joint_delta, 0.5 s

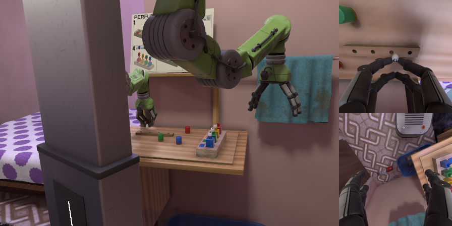R joints 6 -25 74 65 120 147 24, 459 -234 238, 2 0 -100, -1 100 0, 126, tips 18 -74 147, 18 74 147, -18 74 147, -18 -74 147. L joints 30 7 17 69 154 93 57, 516 438 68, 24 11 -97, -42 91 0, 9, tips 18 11 146, 18 -14 146, -18 -5 144, -18 5 143. Torso joints 829. Base. Camera -461 -593 472, 72 65 -24, 66 -75 -4

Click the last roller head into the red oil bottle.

Rt500500500i500500500m500500500r500500500 L334488526532430564639491t500479489i500530483m500524485r500476485 B500500500
